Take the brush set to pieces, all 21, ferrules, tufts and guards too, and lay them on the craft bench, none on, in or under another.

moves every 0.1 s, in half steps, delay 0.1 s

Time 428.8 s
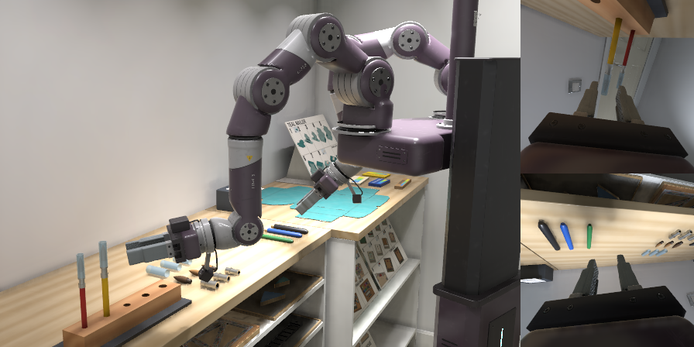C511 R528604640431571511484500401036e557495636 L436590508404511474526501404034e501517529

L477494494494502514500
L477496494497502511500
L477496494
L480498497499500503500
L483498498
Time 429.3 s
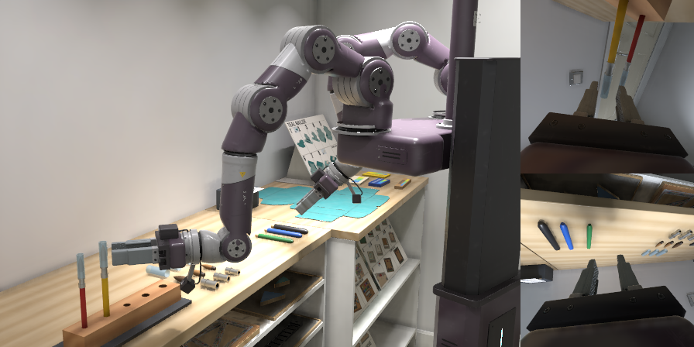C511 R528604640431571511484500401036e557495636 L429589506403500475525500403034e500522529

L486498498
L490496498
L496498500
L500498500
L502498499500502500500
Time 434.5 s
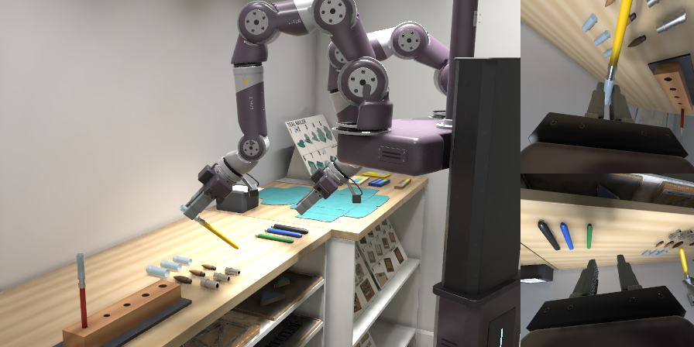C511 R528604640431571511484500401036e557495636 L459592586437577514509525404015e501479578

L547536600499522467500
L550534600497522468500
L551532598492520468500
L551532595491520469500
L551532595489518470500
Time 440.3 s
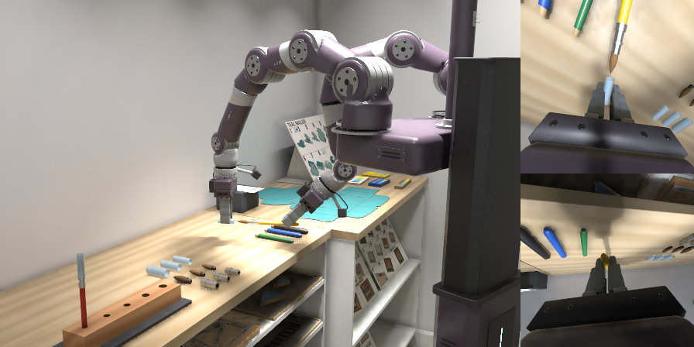C511 R518614642431571511484500401010e555504635 L475616648500600499484499401015e505503618

hold
hold
L494498489500504500500
L484500474500508500500
L471502452502516499500
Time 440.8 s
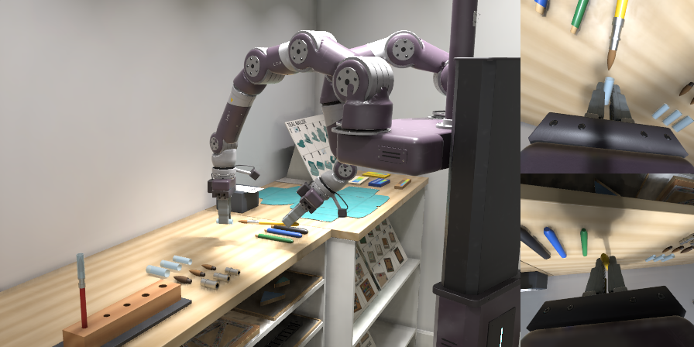C511 R518614642431571511484500401010e555504635 L473616646500600499481500402015e503503616

L459508433500522500500
L448514421500526500500
L443518419500528500500
L446522422498526501500
L453528430499524503500
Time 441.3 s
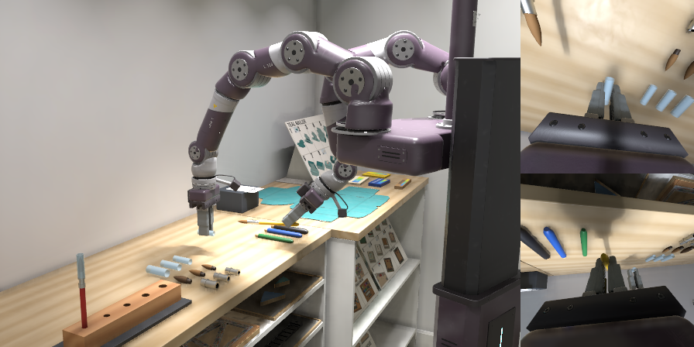C511 R518614641431571511484500401010e555504635 L460620627502600500459501409015e493506604

L466532448499518503500
L480532465499512503500
L492526484
L498522496
L503518501500500500500
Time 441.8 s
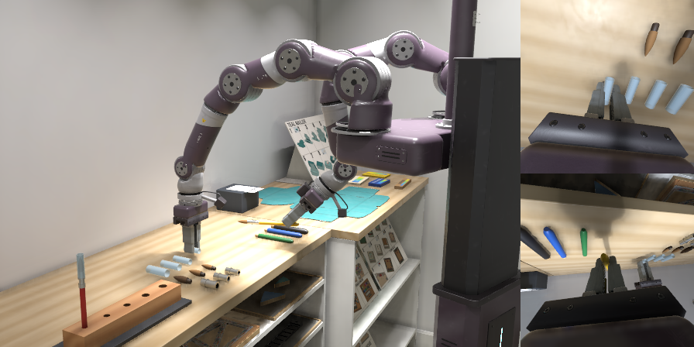C511 R518614641431571511484500401010e555504635 L454628619501600500451500413015e490514599

L504514500
L504508500
L502504499
hold
hold
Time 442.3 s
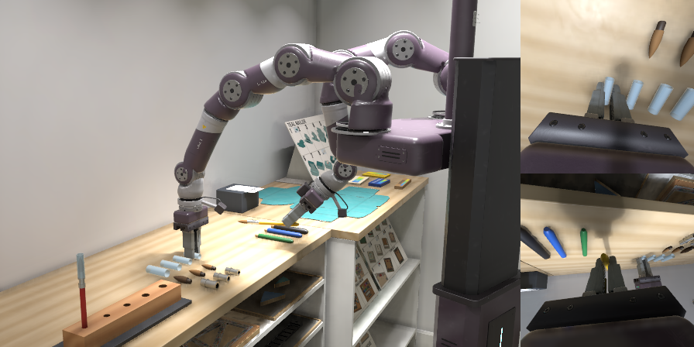C511 R518614641431571511484500401010e555504635 L454631619501600500451500413015e490517599

hold
L503498501500500500515
L503498501500500500511
hold
hold
hold
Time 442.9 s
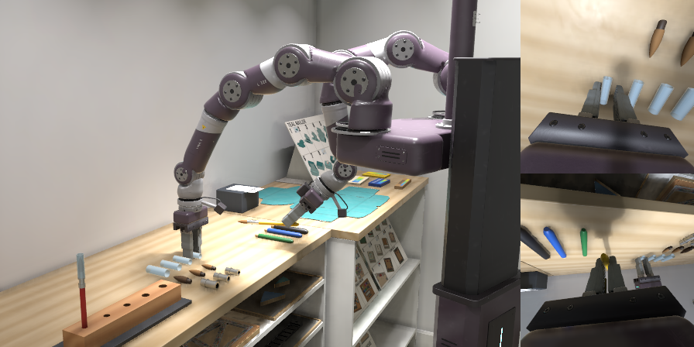C511 R518614641431571511484500401010e555504635 L454631619501600500451500413026e490517599

hold
hold
hold
L504496500
hold
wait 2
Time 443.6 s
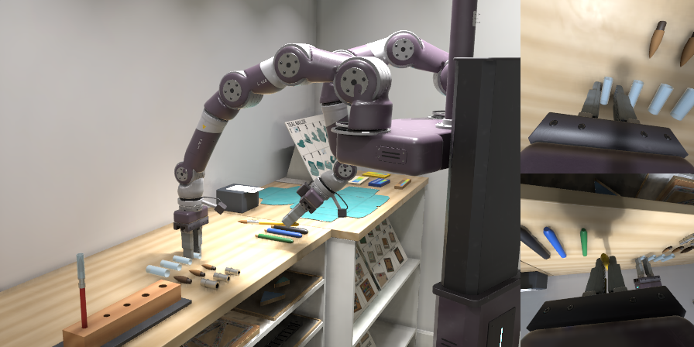C511 R518614641431571511484500401010e555504635 L454631619501600500451500413026e490517599

L502490499
L504480498
L504464500
L506450503
L514438509500498500500
L526436516500494500503
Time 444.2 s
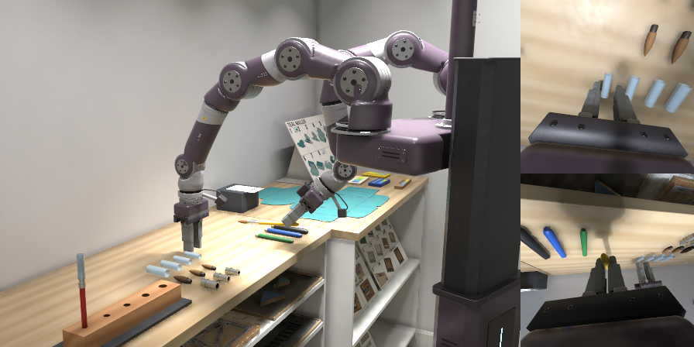C511 R518614641431571511484500401010e555504635 L455623619501600500451500413026e491506600

L545438535500486500500
L563444553500480500500
L575456562500478500500
L581470566499476498500
L583484569500474500500
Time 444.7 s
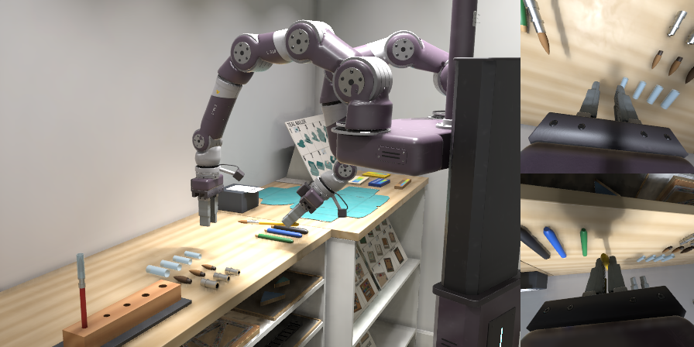C511 R518614642431571511484500401010e555504635 L469609631499600500464500407029e501492609

L582494568500476500500
L571500555502480499500
L556506543502482499500
L535514525
L517520511501496497500
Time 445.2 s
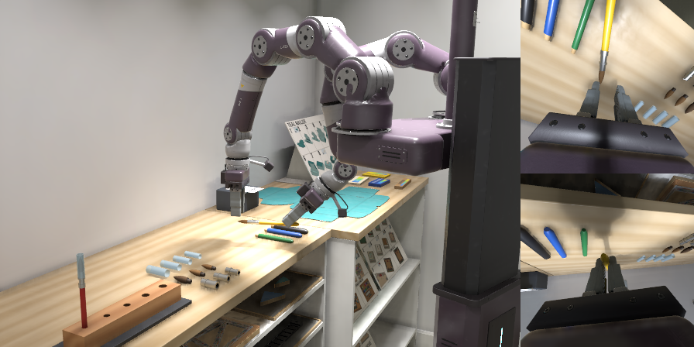C511 R518614642431571511484500401010e555504635 L486609646499600500483500402029e510492618

L506524503
L504526498
L504520498501500502500
L504512498
hold
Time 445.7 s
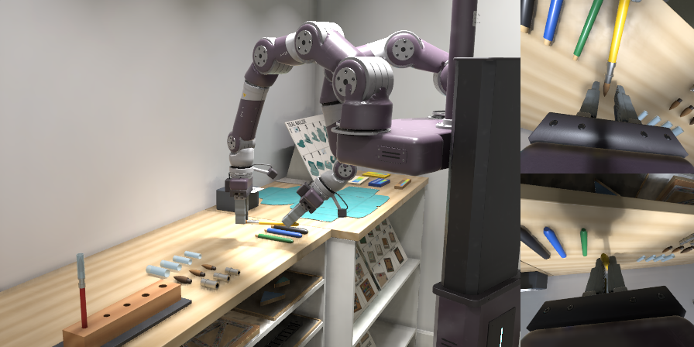C511 R518614642431571511484500401010e555504635 L487615646500600500484500401029e510497619

hold
L502498499500500500495
hold
L503498501500500500495
L503498501500500500495
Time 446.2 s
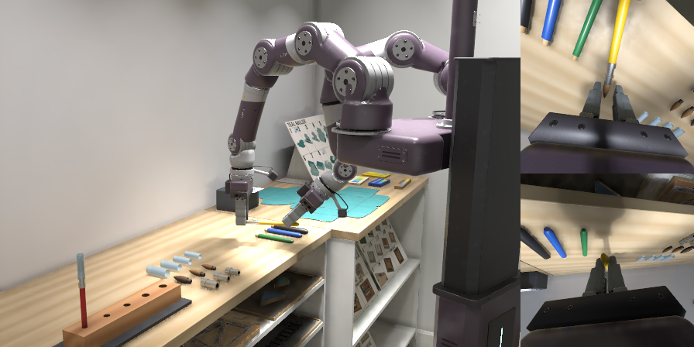C511 R518614642431571511484500401010e555504635 L487616646500600500484500401022e510498619

L502498499500500500495
L504498498500500500495
L504498498500500500495
L504498498500500500496
L502498499500500500497
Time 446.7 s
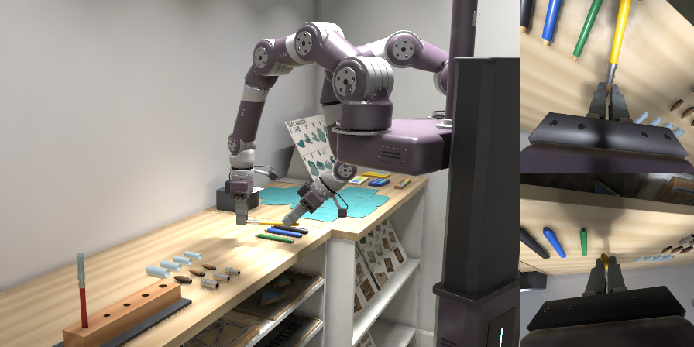C511 R518614641431571511485500401010e555504635 L487616646500600500484500401011e510498619

L502498499500500500497
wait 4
L502498499
L498498501
L496498500
L491498500
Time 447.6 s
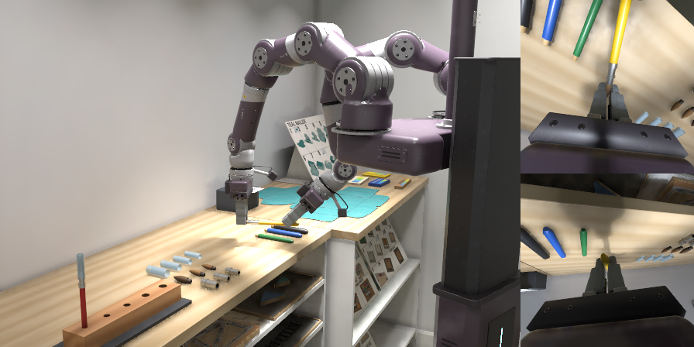C511 R518614642431571511484500401010e555504635 L487616646500600500484500401010e509498619

L491498500
L489498501
L487498500
L486498503
L488498504
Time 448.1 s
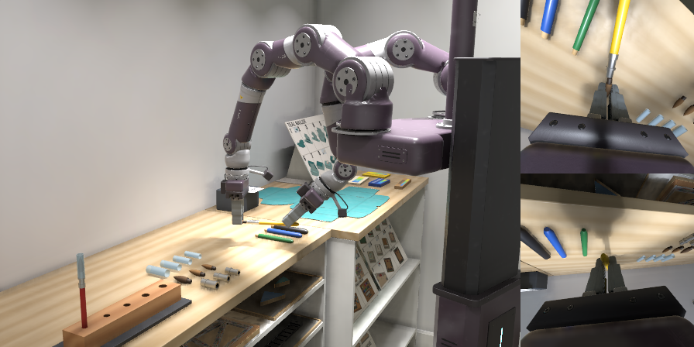C511 R518614642431571511484500401010e555504635 L483616647500600500484500401010e508499619

L492498502
hold
hold
hold
L500498487501504502500
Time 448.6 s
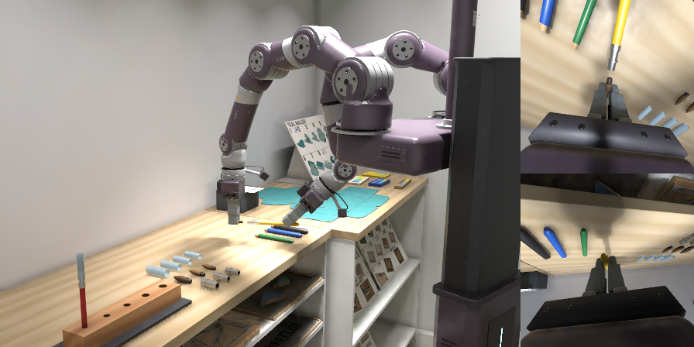C511 R518614642431571511484500401010e555504635 L482616647500600500484500401010e507500618

L497500468501508502500
L488502438500516500500
L481504415500522500500
L479510403500524500500
L477516399498526501500
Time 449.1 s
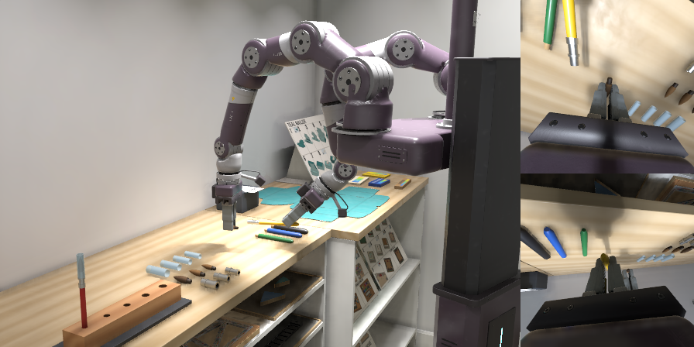C511 R518614641431571511484500401010e555504635 L478617630500600501469501405010e501497610

L477524399498526501500
L482530404498526501500
L489534427498520501500
L494532454498512501500
L498530479
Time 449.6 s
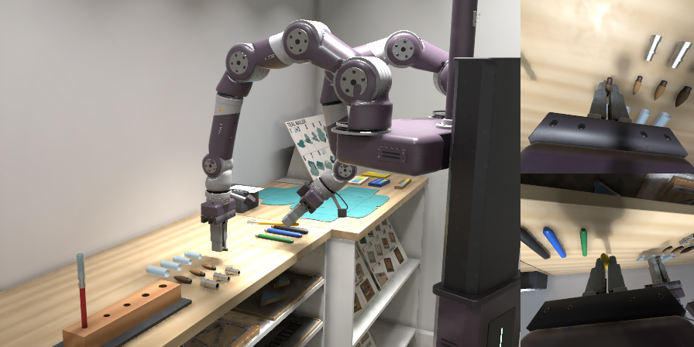C511 R518614641431571511484500401010e555504635 L473625609500600501451501413010e493502598

L503526492
L502520499
L503516501
L501510502
L501504502
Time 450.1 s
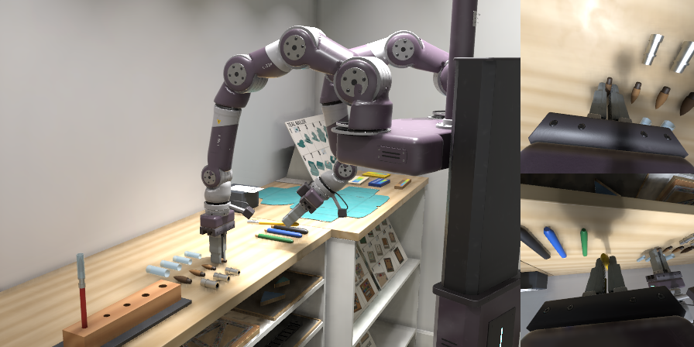C511 R518614642431571511484500401010e555504635 L473631609500600500451500413010e493508598

hold
hold
hold
L502498499500500500512
hold
hold
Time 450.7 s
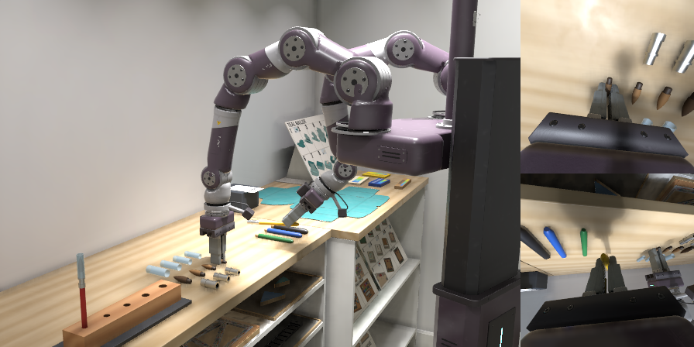C511 R518614641431571511484500401010e555504635 L472632609500600500451500413022e492508598

hold
hold
hold
L503488501
L503476501
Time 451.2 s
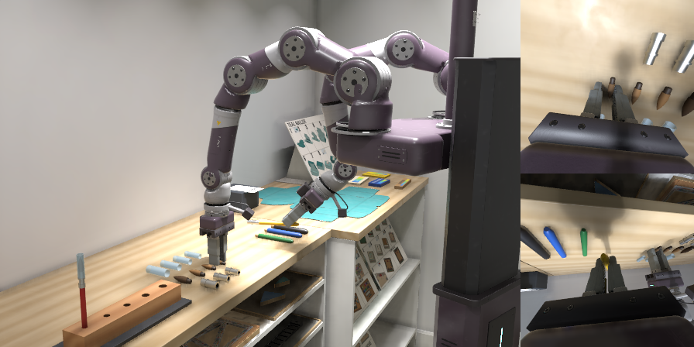C511 R518614641431571511484500401010e555504635 L472631609500600500451500413022e493507598

L503462501
L503450501
L510440511500498500500
L519438524500494500510
L533438546500486500500
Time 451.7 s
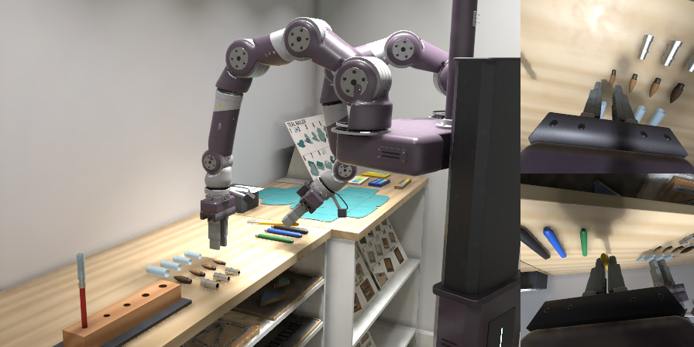C511 R518614641431571511484500401010e555504635 L474618611499600501452500412032e495495599

L544442567499480498500
L554454582499478498500
L560470590499476498500
L563486591502474499500
L561496588502474499500
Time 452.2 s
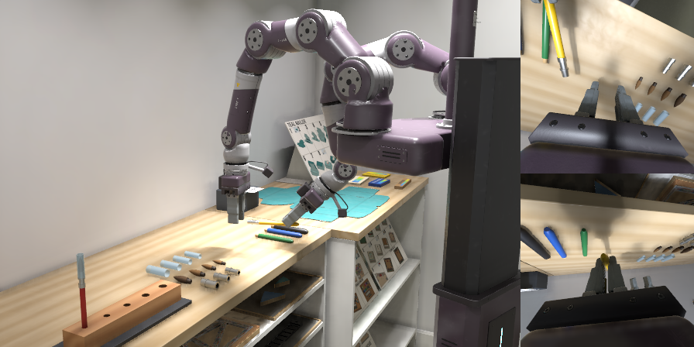C511 R518614642431571511484500401010e555504635 L487608632499600500471500404032e508487612

L554502573502478499500
L543504557502484499500
L527512535502490499500
L515520517
L507526505
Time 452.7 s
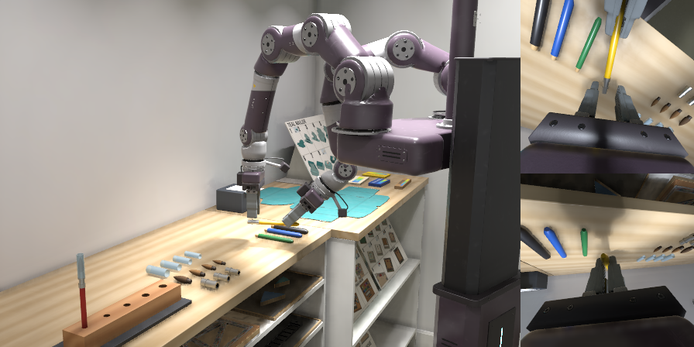C511 R519614642431571511484500401010e555504635 L496611645500600500484500401032e515491620

L504524503
L503518501
L504512498
L502504499
hold
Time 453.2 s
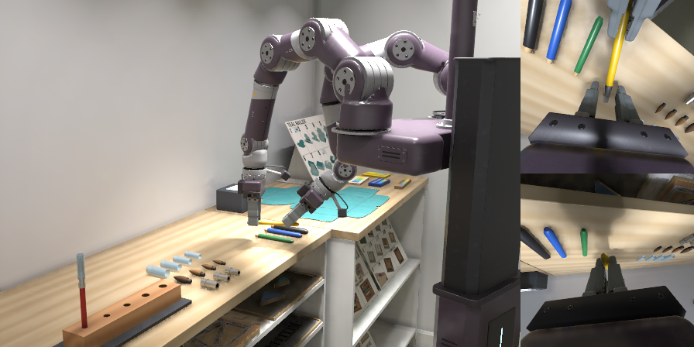C511 R518614642431571511484500401010e555504635 L496616645500600501484501401032e514495621

hold
L502498499500500500495
hold
L502498499500500500495
hold
L504498500500500500495
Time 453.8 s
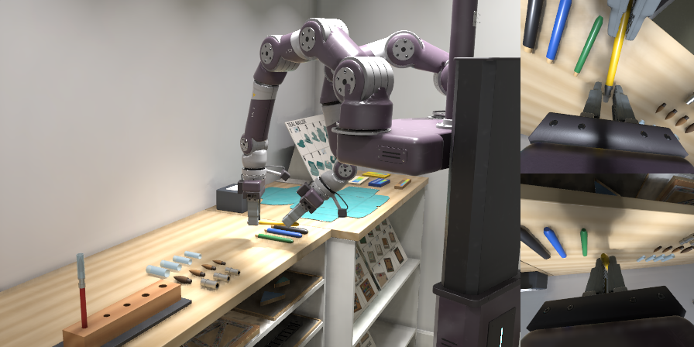C511 R518614642431571511484500401010e555504635 L496616645500600501484501401023e514495621

hold
L502498499500500500495
L502498499
L502498499500500500495
hold
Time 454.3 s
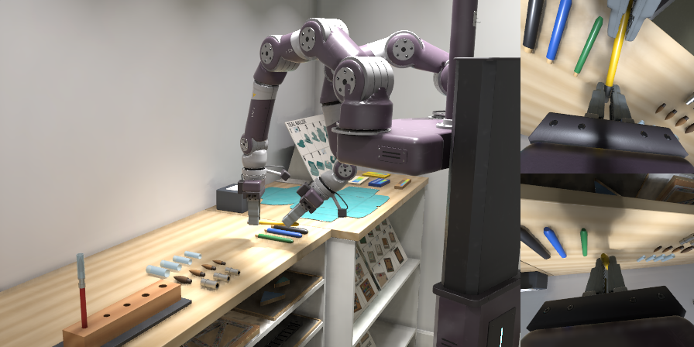C511 R518614642431571511484500401010e555504635 L496616645500600500484500401014e514495621

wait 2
L500498500
L497498499
L495498498
L493500499
L489500501
L486498503
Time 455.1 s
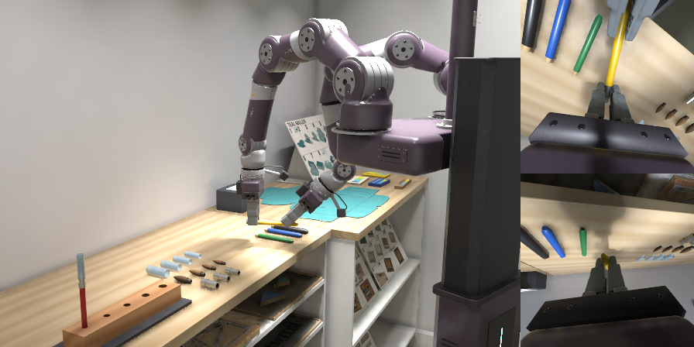C511 R517614642430571511484500401010e555504635 L495616645501600500484500401014e513496621

L479498504
L483498502
L488498502
L491500500
hold
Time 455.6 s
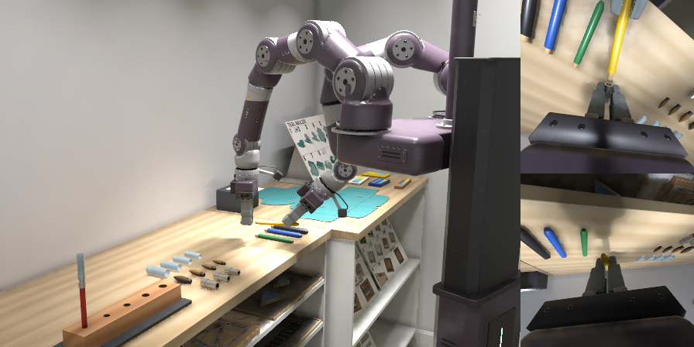C511 R518614642431571511484500401010e555504635 L491616646500600500484500401014e511497620

L500498500
hold
hold
L501498488500502500500
L499498476500504500500
L494498454500510500500
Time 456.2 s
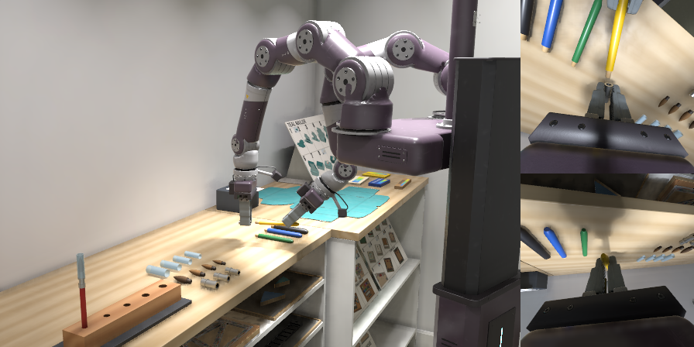C511 R518614642431571511484500401010e555504635 L490616644500600501482501402014e510496619

L490498433498514501500
L488500416499518503500
R502500499 L488502407500520500500
R497502499501506502500 L491504404500520500500
R492504502500514500500 L496508401498520501500
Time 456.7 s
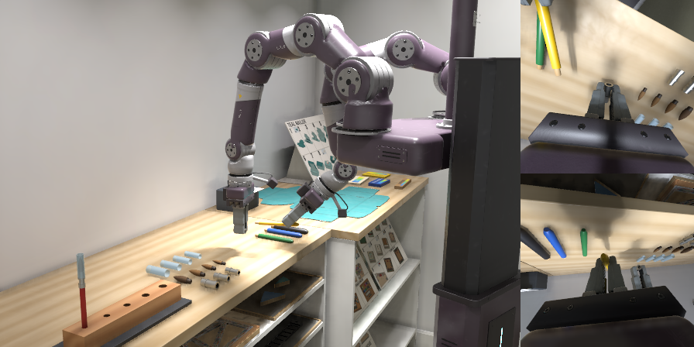C511 R518614642431571512482500402010e555505635 L486617622500600501467501406014e503493608

R484508504500522500500 L501514402498522501500
R477514507500530500500 L508520410498520501500
R477518507500534500500 L510524427498516501500
R480524506499534498500 L514526445498512501500
R486530503499528498500 L515530468500508500500
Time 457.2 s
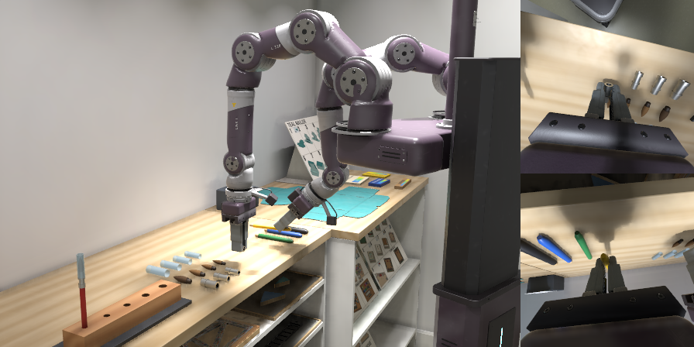C511 R512619643437572529458500409010e553509626 L488622601500600500452500412014e497496596

R490532503500518500500 L512530485
R496530502500510500500 L511528494
R500526500 L506524499
R502520499 L504518500
R504516500 L504512498
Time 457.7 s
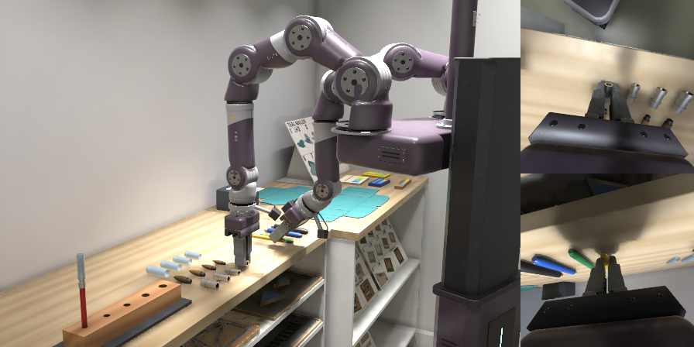C511 R510627644440572535450500414010e552517623 L489630599500600500450500413014e495503596

R504510500 L502506499
R503506501 L503504501
hold
hold
hold
R502498499501500502514 L502498499500500500514
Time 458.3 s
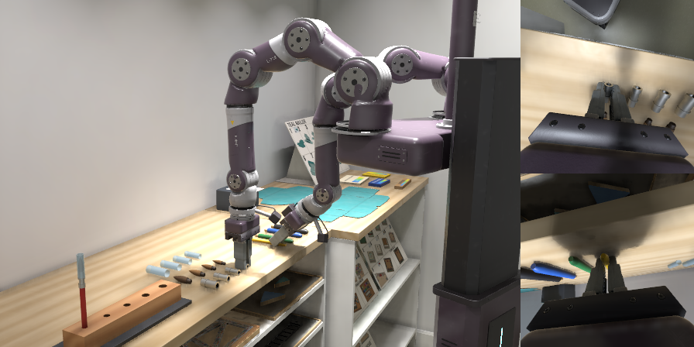C511 R510629644440572535450500413010e552519623 L489631599500600500451500413014e495504596

R502498499501500502512 L502498499500500500511
hold
R504498500
hold
hold
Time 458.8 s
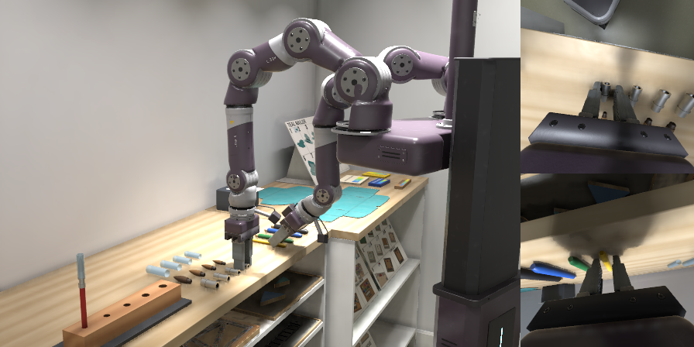C511 R511629644439571535450500413022e553519623 L489631599500600500451500413025e495504596

hold
R502494499 L504496498
R502486499 L504494498
R504476500 L503492501
R504468500 L503488501
R504460500 L503484501
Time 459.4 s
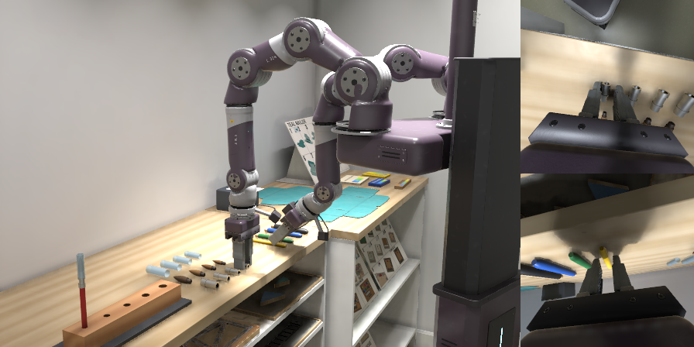C511 R511626644439571535450500413022e552515623 L489630599500600500451501413025e495503596

R504452498500498500500 L502480499
R504450500 L501476497501500502500
R510450502500496500512 L500474496502498504500
R513452500500494500500 L494470489503496505500
R517452498500490500500 L492468484504494507507
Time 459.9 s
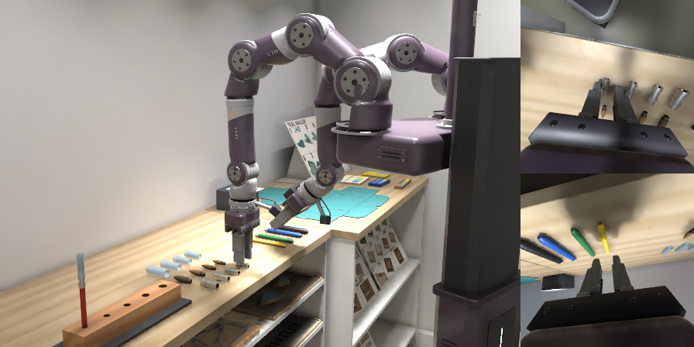C511 R512613643438572533452500412034e553502624 L489625598498600501451501413025e496497594

R519456497500488500500 L488468477504490512500
R523462497501486502500 L483468471506486515500
R525474496501486502500 L480468461506484517500
R526484498500486500500 L474468455508480520500
R526492498500486500500 L469466449507478523500
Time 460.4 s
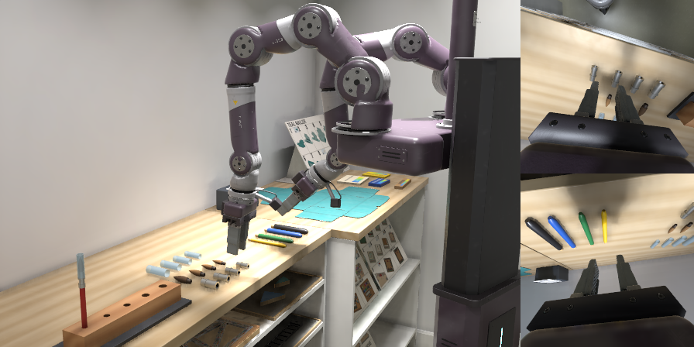C511 R517604642435571526463500407034e556494628 L484616591486599506462500408032e496489584

R528498497501486502500 L465466441506474524500
R528500497501486502500 L461466433506472524500
R527498495500486500500 L460466426505472527500
R527498495500486500500e505500509 L457464421503470528500e494488440
R525498496500486500500 L455464417500470527500
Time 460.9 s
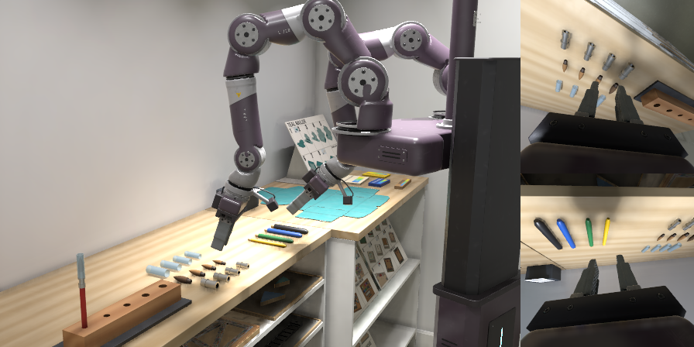C511 R524604642432571518475500403034e557494632 L473608574463593506485500401032e495484568

R521500496498488501500 L453466418500472527500
R517502498498492501500 L457468421498474526500
R512498498501494502500 L459468420498474526500
R508498498 L459472420496476527500
R504498500500498500500 L458476418496478527500
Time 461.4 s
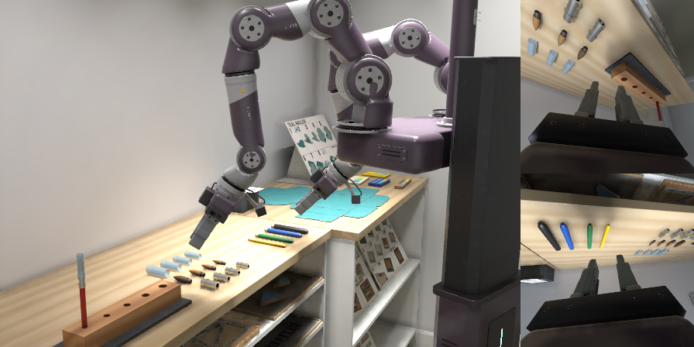C511 R528604641430571512484500401034e558495636 L461599552442581495509500400032e496483554

L459480416496478527500
L459482417496480527500
L460486422496484527500
L460488422496486527500
L460490419496488527500
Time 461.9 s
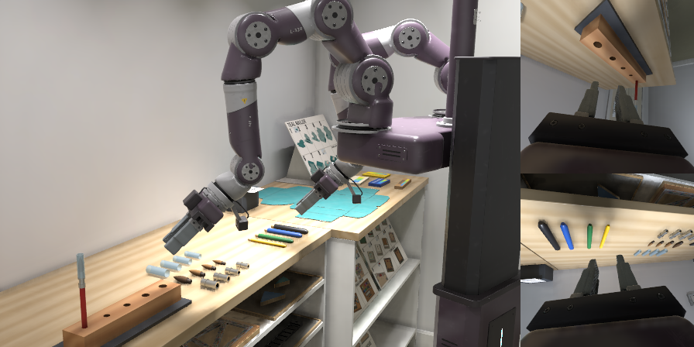C511 R528604641430571511484500401034e558495636 L450595531427565481526501403032e497489542

L462492418494490528500
L463492420494492528500
L465494428494494528500
L467494436493498526500
L469492444493500526500
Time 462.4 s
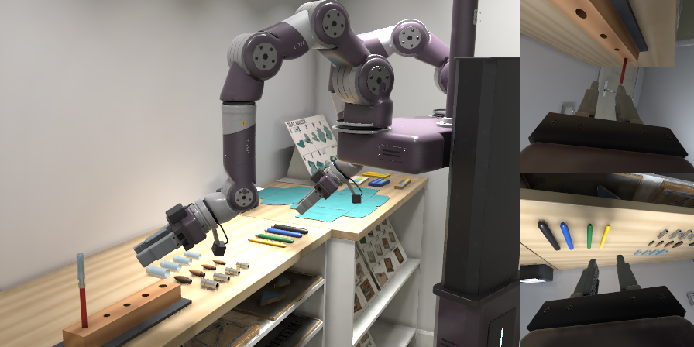C511 R528604641430571511484500401034e558495636 L439594510415545473532504405032e499501530

L472492451493500526500
L476492458491502525500
L480492465491504525500
L482494473490504523500
L481494481490504523500
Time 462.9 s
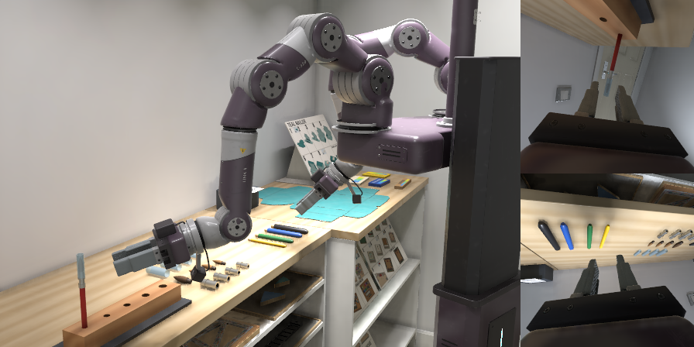C511 R528604641430571511484500401034e558495636 L432592498406522472529504404032e501514524

L482494487490504521500
R502500499 L482492491491502518500
L481494494494502514500
L479494495495502512500
R503498501 L477496494495502507500
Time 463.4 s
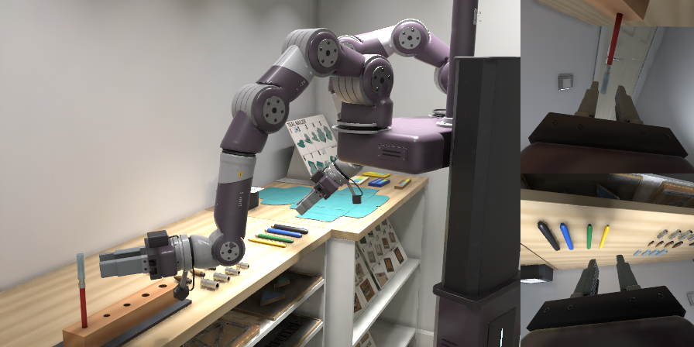C511 R528604640430571511484500401034e558495636 L426591495404504474526502404032e501524523

L477496494497502506500
L480498497
L483498498
L487496497
L493498499
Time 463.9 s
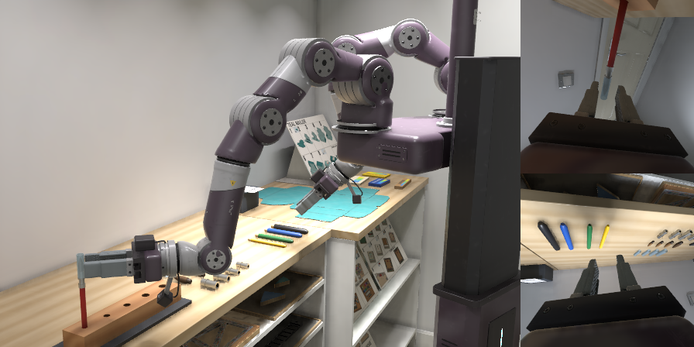C511 R528604640430571511484500401034e558495636 L420590493403500475525501403032e500527524

L496496500500502500500
L498496501
L500496500
hold
hold
hold
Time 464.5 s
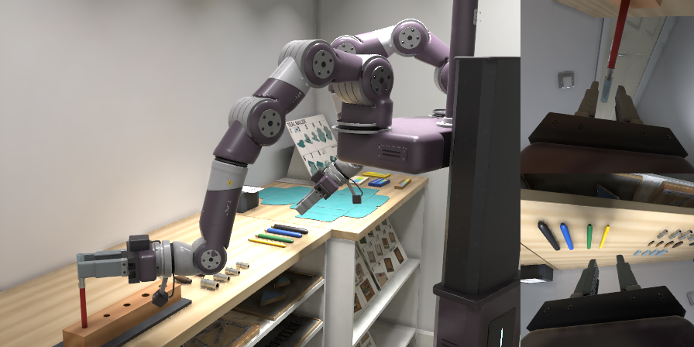C511 R528604641430571511484500401034e558495636 L419590493403500476524501403032e499528524

L500498500
L496498502500500500495
hold
L501498502500500500495
hold
L503496501500500500495
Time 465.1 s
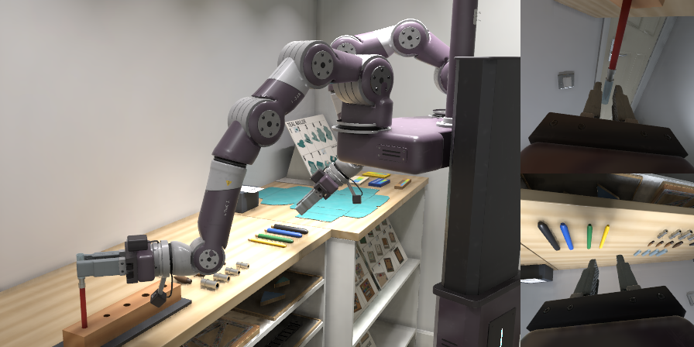C511 R528604641430571511484500401034e558495636 L418590493403500476524501403022e499528524

hold
L503498501498500501495
hold
L503498501500500500496
hold
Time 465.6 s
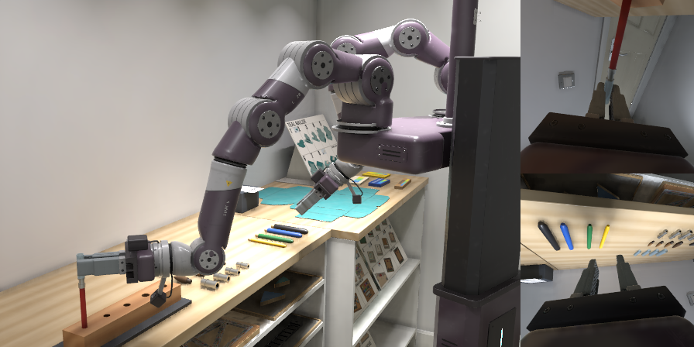C511 R528604641430571511484500401034e558495636 L418590493403500476524500403013e499528524

L503498501500500500496
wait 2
L502494499
L504490498
L502484499
L503478501
L503472501
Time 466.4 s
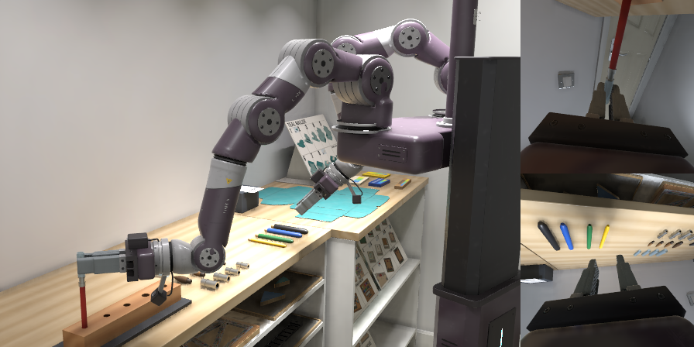C511 R528604640430571511484500401034e558495636 L418588493403500476524500403013e499525524

L503470501
L500470500
L500470500
L501470502
L505472504
